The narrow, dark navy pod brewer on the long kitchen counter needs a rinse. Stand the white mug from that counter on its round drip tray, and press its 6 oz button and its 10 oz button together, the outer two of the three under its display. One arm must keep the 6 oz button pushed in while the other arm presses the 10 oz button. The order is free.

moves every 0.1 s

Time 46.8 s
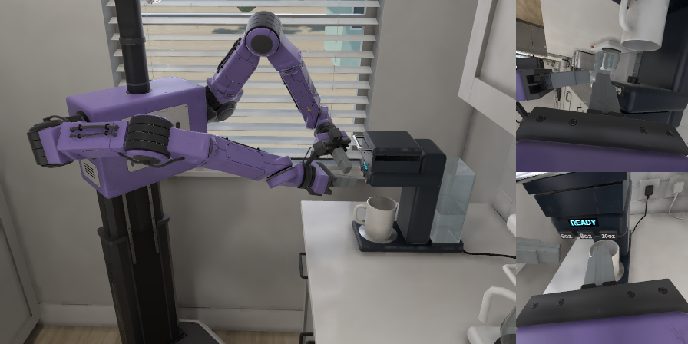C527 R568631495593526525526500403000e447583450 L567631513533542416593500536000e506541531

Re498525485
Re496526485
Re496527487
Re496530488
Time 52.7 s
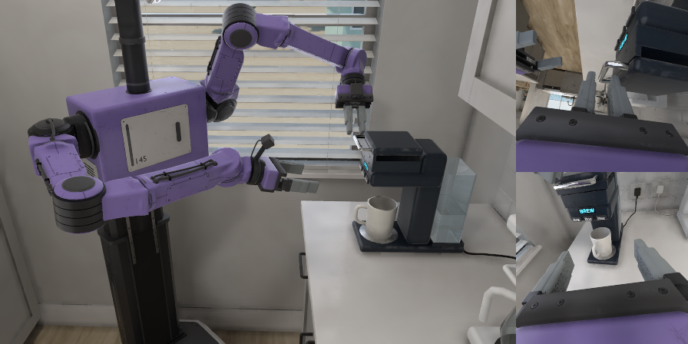C527 R536622483593526525525500403094e419602417 L569601508499571429600500499022e492536527

L499516483
L499516483
L499513486
L500508492
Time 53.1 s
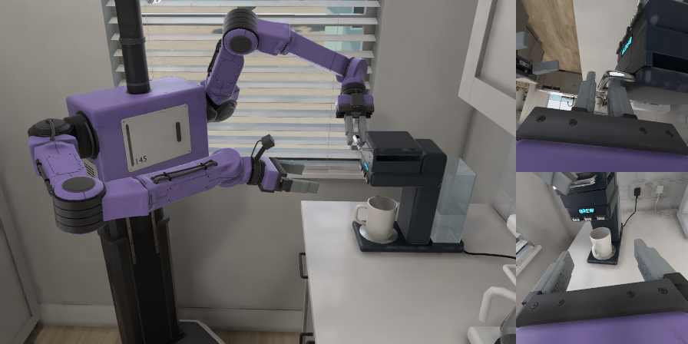C527 R536622483593526525525500403094e420602417 L569606503499571429600500499022e492539523

L500503497
hold
L500500500500500500478
hold
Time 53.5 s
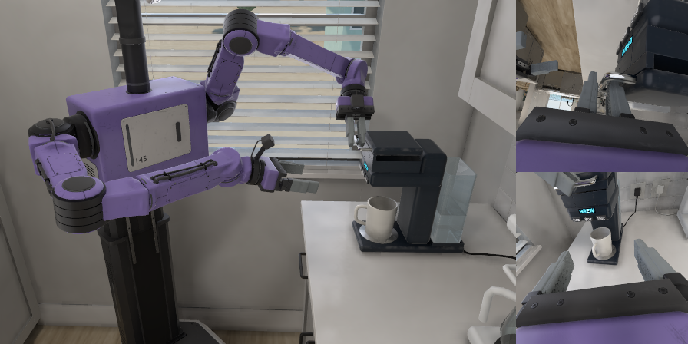C527 R536622483593526525525500403094e420602417 L569607502499570429600500499018e492539523

hold
hold
L499500500
L502500501
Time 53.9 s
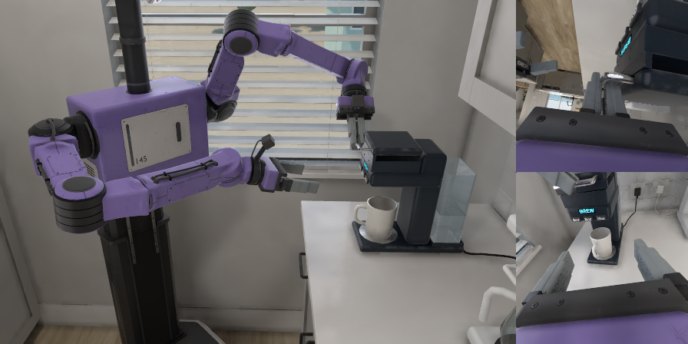C527 R536622483593526525525500403094e420602417 L569607502499570429600500499010e492539523

L506500503500501500500
R500500500 L515500506
L525500509
L535500512500501499500
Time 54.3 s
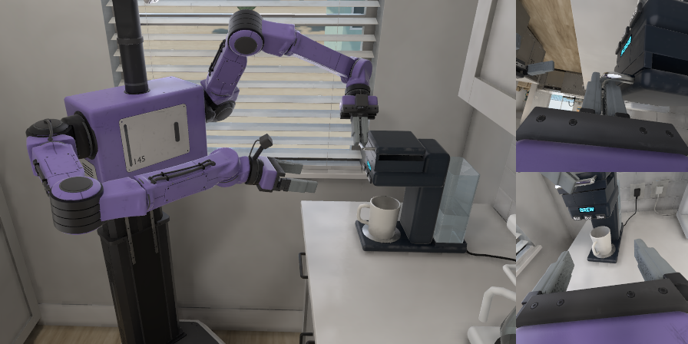C527 R535622483594525525525500403094e419602417 L573607504498571429600501497010e497540525

L541501514
L543501515500500499500
L544500516
L544500516
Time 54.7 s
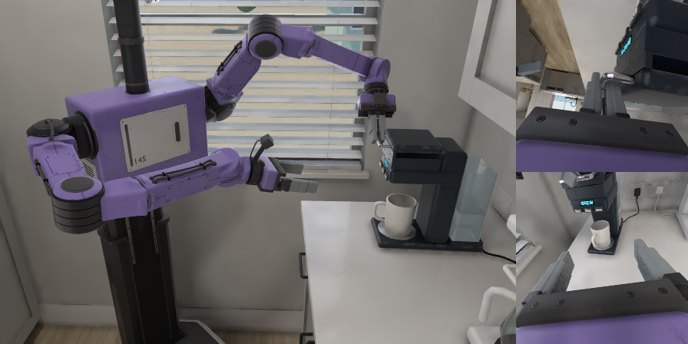C527 R535622483594525525525500403094e420602417 L585607508496571429600501494010e509543530

L544500516500498499500
L541500515
L536500513
L528501511
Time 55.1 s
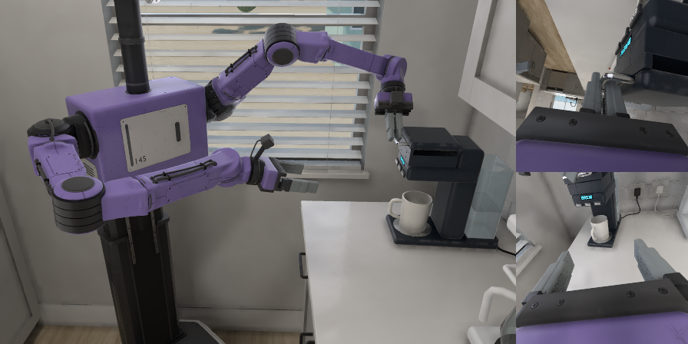C527 R536622483594525525525500403094e420602417 L598607512495571430600501494010e519549536

L520500508
L513500506
hold
hold
